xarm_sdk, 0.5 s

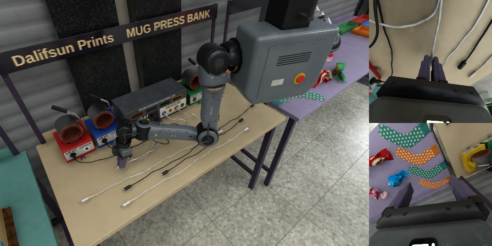R 541 -374 1302, 0 0 -100, 0 100 0, 94. L 63 665 847, -9 25 -97, -94 -34 0, 10. Base. Camera -694 587 1730, 71 -22 -66, -30 -95 0
right.set_servo_cartesian([540.6, -374.0, 1302.1, 180.0, 0.0, 180.0])
right.set_gripper_position(850)
left.set_servo_cartesian([62.9, 665.2, 847.2, -179.9, 15.1, -69.8])
left.set_gripper_position(94)
base.move(0.0, 0.0, 0.0)

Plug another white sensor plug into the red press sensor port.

right.set_servo_cartesian([540.8, -373.9, 1302.1, 180.0, 0.0, 180.0])
left.set_servo_cartesian([81.5, 698.0, 873.5, -179.9, 15.0, -89.5])
left.set_gripper_position(4)
base.move(0.1, 0.0, 0.0)
